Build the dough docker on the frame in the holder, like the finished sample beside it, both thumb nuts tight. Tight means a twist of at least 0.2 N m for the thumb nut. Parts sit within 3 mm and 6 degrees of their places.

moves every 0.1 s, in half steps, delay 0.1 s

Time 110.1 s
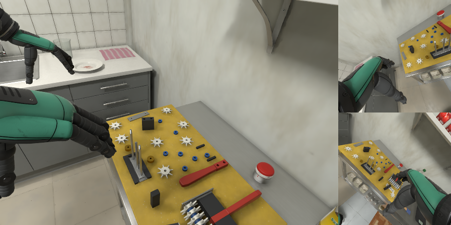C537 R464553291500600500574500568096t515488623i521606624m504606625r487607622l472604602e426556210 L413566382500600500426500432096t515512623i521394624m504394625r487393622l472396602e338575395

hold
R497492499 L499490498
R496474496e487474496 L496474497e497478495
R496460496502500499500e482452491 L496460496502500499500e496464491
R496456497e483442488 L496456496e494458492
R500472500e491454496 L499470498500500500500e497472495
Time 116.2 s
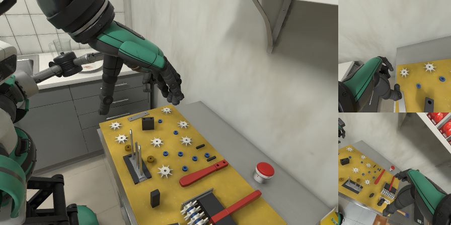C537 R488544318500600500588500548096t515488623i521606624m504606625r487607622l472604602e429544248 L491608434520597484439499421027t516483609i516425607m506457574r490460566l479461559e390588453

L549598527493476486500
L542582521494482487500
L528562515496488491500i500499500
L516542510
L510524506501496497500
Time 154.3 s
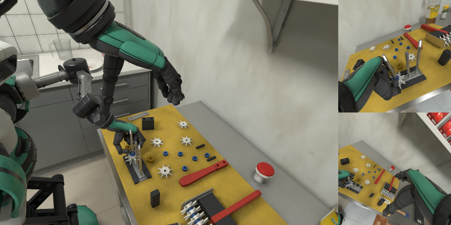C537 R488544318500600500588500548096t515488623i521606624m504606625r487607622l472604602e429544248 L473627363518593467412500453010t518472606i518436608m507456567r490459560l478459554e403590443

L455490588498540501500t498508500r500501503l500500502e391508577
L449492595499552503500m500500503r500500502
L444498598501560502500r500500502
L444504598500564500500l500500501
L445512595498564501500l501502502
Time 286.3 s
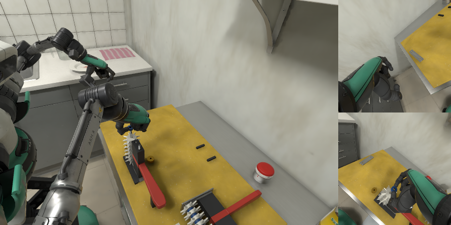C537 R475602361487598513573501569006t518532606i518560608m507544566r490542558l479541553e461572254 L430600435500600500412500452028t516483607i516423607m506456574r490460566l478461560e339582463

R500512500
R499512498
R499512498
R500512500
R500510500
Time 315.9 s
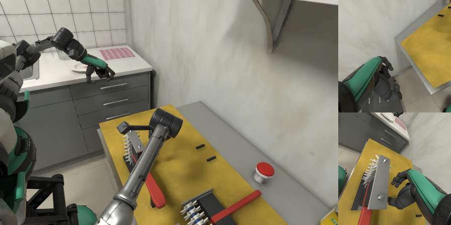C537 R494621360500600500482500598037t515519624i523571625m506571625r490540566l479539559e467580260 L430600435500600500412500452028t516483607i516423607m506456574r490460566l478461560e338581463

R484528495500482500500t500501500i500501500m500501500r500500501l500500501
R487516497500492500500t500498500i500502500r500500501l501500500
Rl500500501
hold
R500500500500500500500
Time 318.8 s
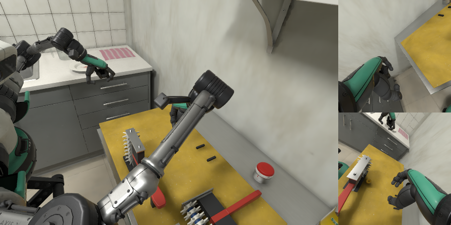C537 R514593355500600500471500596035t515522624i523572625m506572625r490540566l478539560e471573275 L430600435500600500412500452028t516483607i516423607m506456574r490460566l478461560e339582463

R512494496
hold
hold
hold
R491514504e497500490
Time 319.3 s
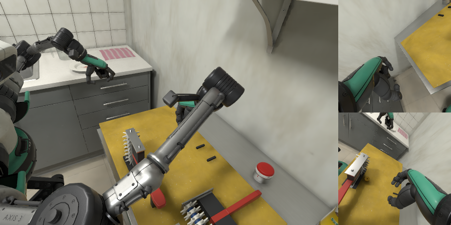C537 R517591354500600500471500596035t515522624i523572625m506572625r490540566l478539560e472572278 L430600435500600500412500452028t516483607i516423607m506456574r490460566l478461560e339582463

R481530512e498508483
R471554517e498516474
R465574520
R463588521
R463594521
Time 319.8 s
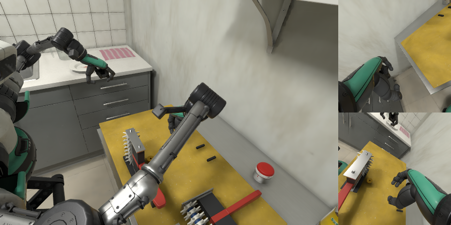C537 R511604358500600500471500596035t515522624i523572625m506572625r490540566l478539560e471575273 L430600435500600500412500452028t516483607i516423607m506456574r490460566l478461560e339582463

R465588520e501526479
R470576515e500522487
R476558510e498514487
R483540506
R491522504
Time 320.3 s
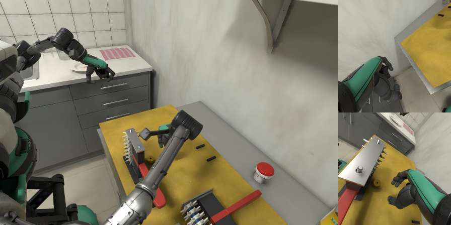C537 R503624362500600500471500596035t515522624i523572625m506572625r490540566l478539560e471582269 L430600435500600500412500452028t516483607i516423607m506456574r490460566l478461560e339582463

R496512502
R499504503
hold
hold
hold
R476508496
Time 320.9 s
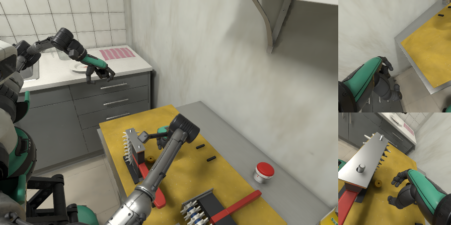C537 R502627363500600500471500596035t515522624i523572625m506572625r490540566l478539560e471583268 L430600435500600500412500452028t516483607i516423607m506456574r490460566l478461560e339582463

R452518493
R440522492
R445522492
R465524497
R487526500t500502500i500498500m500497500
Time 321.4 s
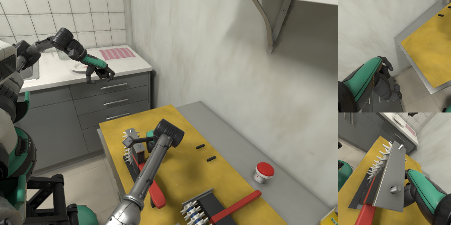C537 R491631362501600500471500596035t515522624i523572625m506572625r490540566l478539560e469585263 L430600435500600500412500452028t516483607i516423607m506456574r490460566l478461560e339582463

R500520500500498500500t500504500i500496500m500495500
R502510499i500496500m500495500
Rt500503500i500496500m500495500
R499500498500502500500t500503500i500496500m500495500
R500498500500500500500i500496500m500495500
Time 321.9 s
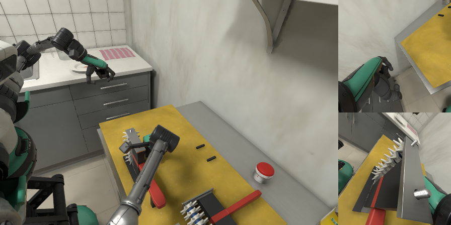C537 R490635361500600500470500595026t515526624i523567625m506566625r490540566l478539560e469586262 L430600435500600500412500452028t516483607i516423607m506456574r490460566l478461560e339582463

R500498500t500503500i500495500m500495500
Rt499499500i500495500m500500499
R499498498500502500500i500495500m500501499
R499498498500500500500i500495500
Rt501505499i500499499m500498499r500500499l500500499
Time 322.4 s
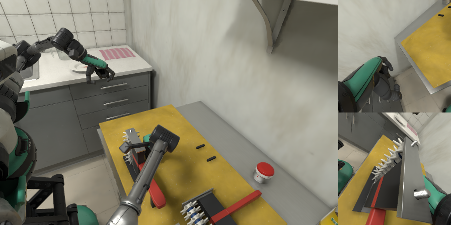C537 R490635361500600500470500596022t515525624i524561626m506564625r490540566l478539560e469586262 L430600435500600500412500452028t516483607i516423607m506456574r490460566l478461560e339582463

R498500501t501510498i499499499m500495499r500500497l500500498
R498498501500502500500i499499499l501500497
R498492501i499497499r500500497
R501480497500498500500t501509498i500495498m500495498r500500497l501501497
R508460494500494500500t501511497m499494497r500500497e500484504
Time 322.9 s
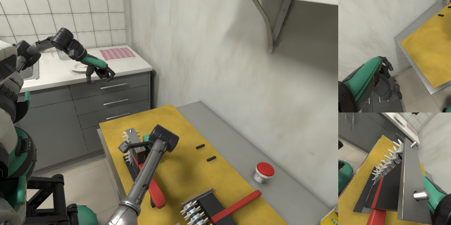C537 R490634361500600500471500596019t515527624i523561625m506563625r490540563l479539557e469586261 L430600435500600500412500452028t516483607i516423607m506456574r490460566l478461560e339582463

R519442488500486500500r500500497l500500498e503476510
R537428479500472500500m500494498r500500497l500500498
R554424469498456501500t501512497i499495499l500500498
R559420461498442501500t501513497i498494499m500493498r500501497l500501498
R546418459500434500500t501515496i498493498m499492497l500501498
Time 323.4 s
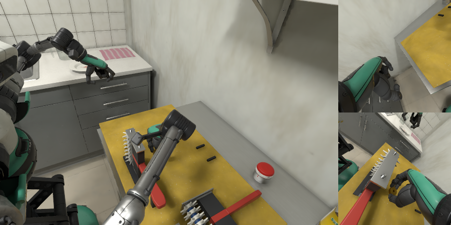C537 R497619357501600500452500588018t516528624i524560625m506563625r491540559l479540553e470582266 L430600435500600500412500452028t516483607i516423607m506456574r490460566l478461560e339582463

R510414466500430500500t501516496m499491496
R470414475498430501500r499501499l500501499e506464551
R438430489498438501500e500470531
R426450499497450499500e496478515
R436474501497466499500e497490504
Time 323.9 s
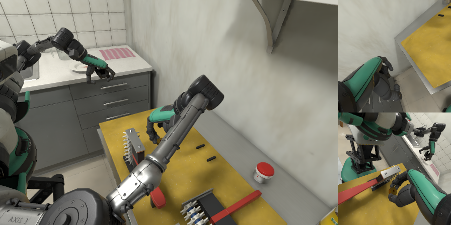C537 R496598350500600501411499546018t516528624i523559625m506562625r490542556l478542551e473575278 L431600435500600500412500452028t516483607i516423607m506456574r490460566l478461560e339582463

R454486498498480501500e496492497
R473496496499490503500
R484502495499494503500t500510498i499496499m500494498r500501499
hold
Rt500511497
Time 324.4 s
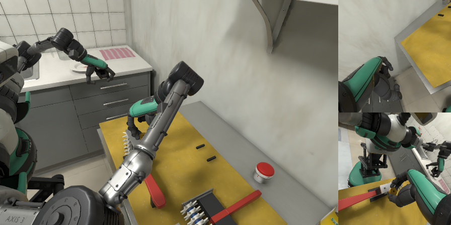C537 R485595349500600500404500529018t516528624i523559625m506562625r490542556l478542551e472573278 L430600435500600500412500452028t516483607i516423607m506456574r490460566l478461560e339582463

hold
hold
hold
R497498495
R494498492
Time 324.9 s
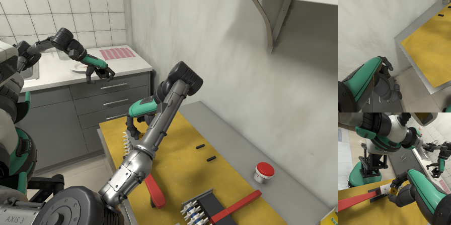C537 R485595349500600500404500529018t516528624i523560625m506562625r490543556l478542551e472573278 L430600435500600500412500452028t516483607i516423607m506456574r490460566l478461560e339582463

R492498488
R494500487
R495500489
R495498489t499510497i500495498
R495498489
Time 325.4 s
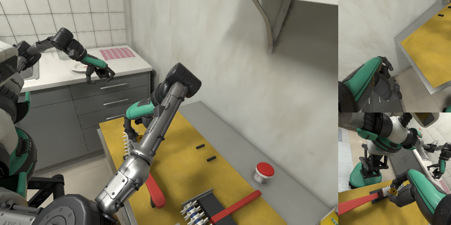C537 R483595346500600500404500529018t516528624i523560625m506562625r490543556l478542551e472574275 L430600435500600500412500452028t516483607i516423607m506456574r490460566l478461560e339582463

R495498489
R495500489
R496502493
R498504496
R500506500
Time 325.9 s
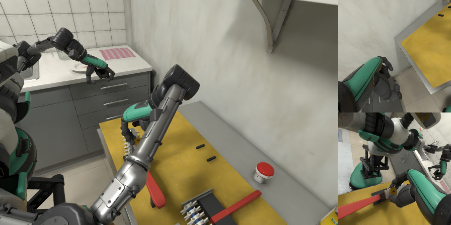C537 R482595344500600500404500529018t515528624i524559625m506562625r490543556l478542551e471575273 L430600435500600500412500452028t516483607i516423607m506456574r490460566l478461560e339582463

R500508500
R500510500
R500510500
R500510500
R500498500t501514497m500492497
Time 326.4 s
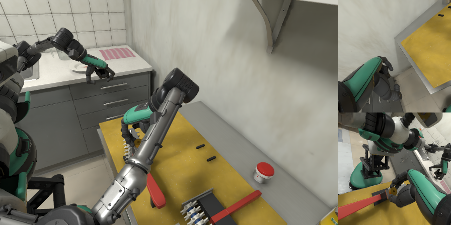C537 R482597344500600500404500529018t515528624i524559625m506562625r490543556l478542551e471576272 L430600435500600500412500452028t516483607i516423607m506456574r490460566l478461560e339582463

hold
hold
hold
hold
hold
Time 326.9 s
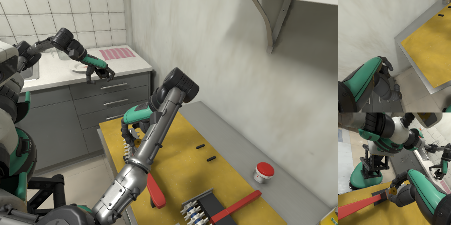C537 R482596344500600500404500529018t515528624i524559625m506562625r490543556l478542551e471576272 L430600435500600500412500452028t516483607i516423607m506456574r490460566l478461560e339582463

R501498502t500511497i499496499m500493497
R501496502
R503494501
R502496499
R500502500
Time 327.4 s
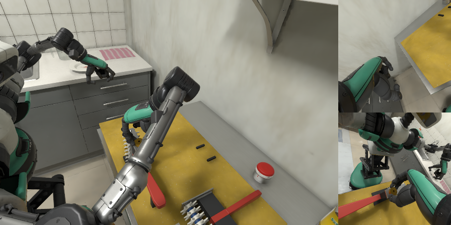C537 R483596344500600500404500529018t515528624i524559625m506562625r490543556l478542551e471575273 L430600435500600500412500452028t516483607i516423607m506456574r490460566l478461560e339582463

R500506500
R502508499
R502508499
R500506500
hold
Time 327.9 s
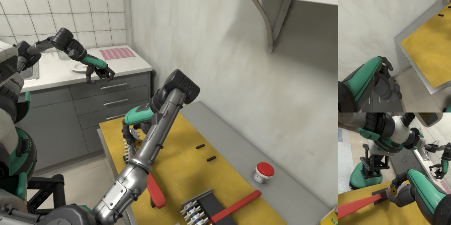C537 R483598344500600500404500529018t515528624i524559625m506562625r490543556l478542551e471576272 L430600435500600500412500452028t516483607i516423607m506456574r490460566l478461560e339582463

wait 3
R500502500
hold
hold
Rt501512497m500492497
Rt501514496i499495498m499491496
Rt502516496i499494498m499490496
hold
R500502500500522500500t502518495i499493498m500489495
R500502500499570498500
R498502501499606498500e463510413
R501502502502622499500
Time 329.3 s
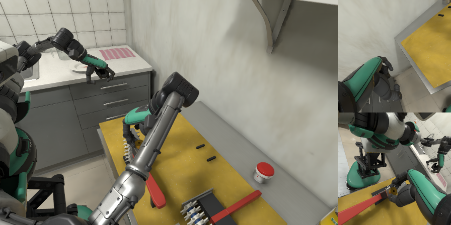C537 R483598344500600499412501548017t516528624i524559625m506562625r490543556l478542551e470577267 L430601435500600500412500452028t516483607i516423607m506456574r490460566l478461560e339582463

R501502502502624499500
R502502504502624499500e451514426
R502502504503624501500
R502502504503624501500
R502502504502622499500
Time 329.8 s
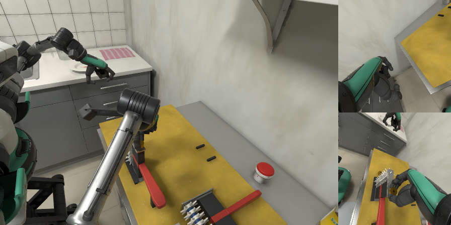C537 R483598345500600499504501600017t516528624i524559625m507562624r490543556l478542551e459580248 L430600435500600500412500452028t516483607i516423607m506456574r490460566l478461560e339582463

R503502505500622500500e498468510
R503502505500624500500
R504502503499624498500
R504502503499624498500e523428576
R505502502499624498500
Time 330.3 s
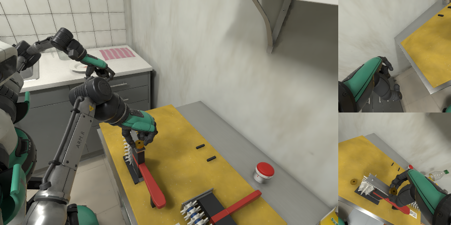C537 R483598346499600500591501541017t515528624i524558625m506562624r490543556l478542551e459572252 L430600435500600500412500452028t516483607i516423607m506456574r490460566l478461560e339582463

R505502502497624499500t502519494e513422601
R503504501497622499500e497418605
R502502499497624499500e483422600
R501502497498624501500e477434597
R501504497498624501500t502511498i499497499m500494498e467438590
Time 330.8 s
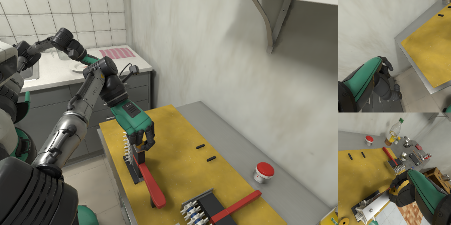C537 R484598345500600501577501437017t514528624i524558625m506562624r490543556l478542551e460552276 L430600435500600500412500452028t516483607i516423607m506456574r490460566l478461560e339582463

R501502497498624501500t500501500i500499500m500499500e461444587
R500502500498578501500t500499500i500501500m500501500e464460558
R502502504500486500500t500499500i500502500m500501500
R500500504500412500500t501498500i500502500m500501500e488494454
R496498502500382500500t500497500i500503500m500501500e507518420
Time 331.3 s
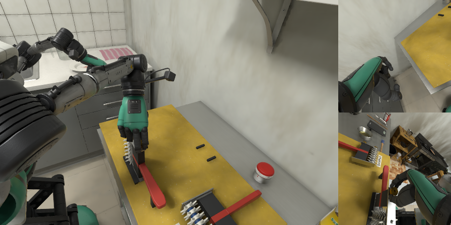C537 R485599345500600500520500402021t514527624i524560625m507565625r490543556l478542551e452541291 L430601435500600500412500452028t516483607i516423607m506456574r490460566l478461560e339582463

R495498503500376500500t501493500i500511500m500508500r500498502l500499501
R497498504500376500500t501495500i500511500m500509499r500498506l500499503e526562395
R497498504500378500500m500505500r500500505l500499503e528586392
R496500500502378499500r500500503l501499506
R495500498502378499500r500500502e510606403
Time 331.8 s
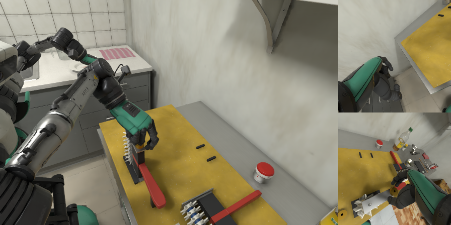C537 R484598346499600499596500474037t515521624i524571625m507574625r490541561l478541554e457552267 L430600435500600500412500452028t516483607i516423607m506456574r490460566l478461560e339582463

R496498497500378500500r500500502l501499504
R498500496501380502500r500500502
R498500496501378502500r500500502
R498500496501378502500r500500502
R499500498501382502500e499522489
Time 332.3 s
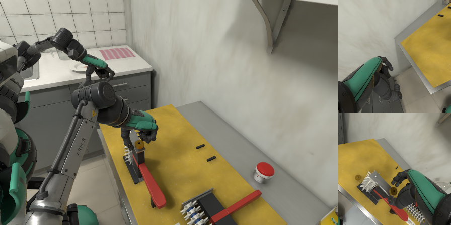C537 R483598345501600499567501574037t515520624i524572625m507573625r490541564l479539559e456576247 L430600435500600500412500452028t516483607i516423607m506456574r490460566l478461560e339582463

R499500498502382504500r500499501
R499498498502380504500r500499501
R500500500502378504500
R502500499500378504500e546480573
R502500499499376503500t500505500i500496500m500496500
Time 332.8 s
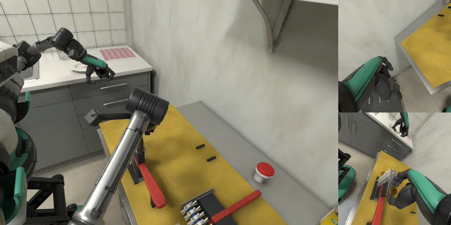C537 R483598345502600500465501594037t515520624i524572625m507573625r490540566l479539559e461578252 L430600435500600500412500452028t516483607i516423607m506456574r490460566l478461560e339582463

R500498500499376503500m500495500
R499500503497386504500t500505500i500496500m500495500e537484596
R499500503497410504500t500504500i500496500m500495500
R499498503497438504500t500504500i500496500m500495500
R498498501498464501500t500504500i500496500m500495500
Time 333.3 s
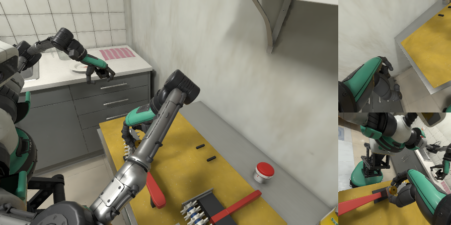C537 R484598344501600501402501520026t515526624i524567625m507567625r490540566l479539559e471574274 L431600435500600500412500452028t516483607i516423607m506456574r490460566l478461560e339582463

R500500500498482501500t500504500i500495500m499500500
R500500500498492501500t500503499i499499500m500498499
Rt500510497i499496499m500495498r500501498l500500499
Rt501514496i498494498m500493497r500500497l500500497
Rr500500497l501500497
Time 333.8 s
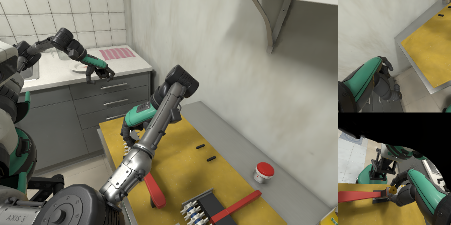C537 R484598345500600500400500502020t515529624i524565626m506564625r490540565l479539559e472574279 L430600435500600500412500452028t516483607i516423607m506456574r490460566l478461560e339582463

R499498498500518500500i499492498m500492498r500500497e493496481
R499498498500562500500r500500497l501501498
R497498499500600500500i499493498r500500497l500500498e472502418
R496498497500616500500t501515496i498492498m499492497r500500497l500500498
R496498497502618499500t502518494i498492497m499491496r500501497l500500498
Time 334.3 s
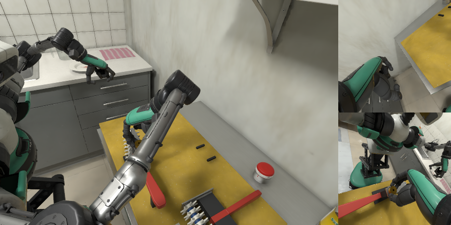C537 R483598345500600500408500540019t515530624i524564625m507563626r490540560l479540555e469573270 L430601435500600500412500452028t516483607i516423607m506456574r490460566l478461560e339582463

R497498499502620499500t503519494i499491497m499490496l500501498
R496498500502620499500i499491497r500501498l500501498e451516421
R496498500502618499500
R496498502502618499500r499501499l500501499
R496498502502620499500
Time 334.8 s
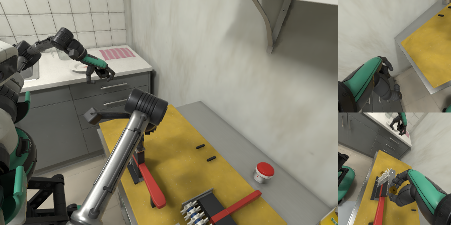C537 R483598345500600499491501600018t514530624i524563625m506563625r490541557l479540552e458578249 L431600435500600500412500452028t516483607i516423607m506456574r490460566l478461560e339582463

R497498504502620499500e486480494
R498498505502618499500r500502499
R498498505500618500500
R498498505499618498500
R500498504499620498500e515416580
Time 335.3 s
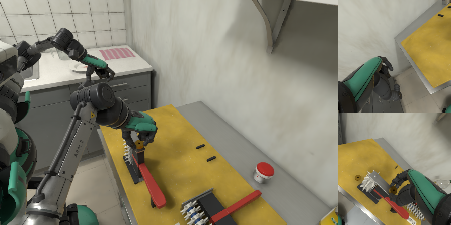C537 R483598345499600500583501556018t514530624i524563625m506563625r490543556l478541551e456572249 L431600435500600500412500452028t516483607i516423607m506456574r490460566l478461560e339582463

R499498503499620498500
R499498503497620499500e509422603
R500498504497618499500
R499498503497618499500e499444604
R501498502498620501500e484444598
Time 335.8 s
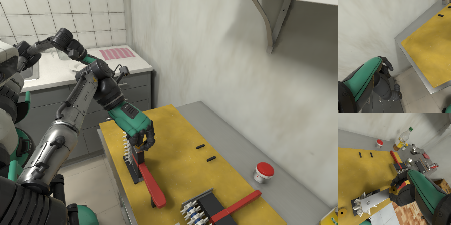C537 R483598345499600501589501454018t514530624i524563625m506563625r490543556l478541551e459553271 L430600435500600500412500452028t516483607i516423607m506456574r490460566l478461560e339582463

R501498502498620501500t503511497i499494499m500494498e470442591
R501498502497618499500t500502500i500499500m500499500e463448586
R499498503499582498500t500499500i500501500m500501500e465462560
R499498503500494500500t500498500m500501500
R498498501500416500500i500501499m500501499e488494454
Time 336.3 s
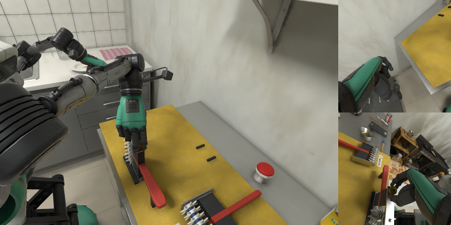C537 R483598345500600500511500401021t513529624i525565626m506565626r490543556l478541551e453540293 L430601435500600500412500452028t516483607i516423607m506456574r490460566l478461560e339582463

R497498499500382500500t500497500i500502499m500501499e505516421
R497498499500376500500t500493500i499507500m500508500r500498502l500499502
R498498501500378500500t501493500m500508499r500497504l501497503e526562395
R499498503500378500500m501505500r500498507l501498505e531586393
R500500500500378500500i500501500
